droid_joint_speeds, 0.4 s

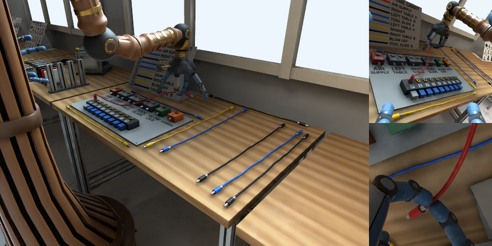R joints -30 10 23 85 -4 -95 -18, 602 -141 75, 0 0 -100, 90 43 0, 1, tips 0 -10 164, 121 0 174, -1 11 164, -121 0 175. L joints 13 -56 33 98 126 -90 34, 123 297 244, 84 -55 2, -19 -26 95, 195, tips 0 110 179, 110 0 179, 0 -109 179, -109 0 179. Torso joints 622. Camera -220 -1006 505, 63 64 -44, 72 -70 0

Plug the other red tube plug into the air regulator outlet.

[0.05, 0.04, 0.01, -0.21, -0.02, 0.17, -0.05, 1.00, 0.000, 0.000, 0.000, 0.000, 0.000, 0.000, 0.000, 0.000, 0.000, 0.000, 0.000, 0.000, 0.00, 0.00, 0.00, 0.00, 0.00, 0.00, 0.00, 0.00, 0.000, 0.000, 0.000, 0.000, 0.000, 0.000, 0.000, 0.000, 0.000, 0.000, 0.000, 0.000, 0.000]
